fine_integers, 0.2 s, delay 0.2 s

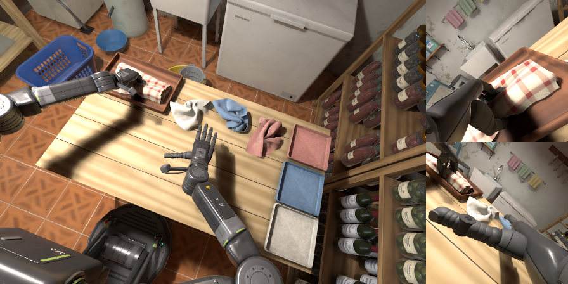R 511 -254 78, 25 4 -97, 95 17 26, 96, tips 123 4 33, 27 143 97, 4 156 99, -18 145 98, -39 126 82. L 719 143 32, 15 1 -99, -99 2 -15, 42, tips 17 -17 125, 21 -74 126, 4 -74 126, -13 -74 122, -28 -72 110. Base. Camera 245 -333 858, 39 5 -92, 34 -94 9
51135,-25360,7771,19013,22684,2963,9600,12272,406,3338,2683,14322,9675,448,15613,9901,-1757,14474,9752,-3918,12574,8189,71903,14254,3232,-21218,21608,-1517,4224,1684,-1653,12462,2081,-7390,12590,401,-7364,12587,-1276,-7363,12158,-2832,-7192,11011,0,0,0

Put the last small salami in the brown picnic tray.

51132,-25352,7784,19012,22682,2967,9598,12277,381,3334,2688,14319,9680,454,15683,9774,-1684,14420,9806,-3928,12639,8069,71787,14276,3421,-21216,21639,-1512,6103,1510,-975,12457,2080,-8336,12580,419,-8660,12483,-1276,-8463,12158,-2767,-8596,10908,10,-23,0
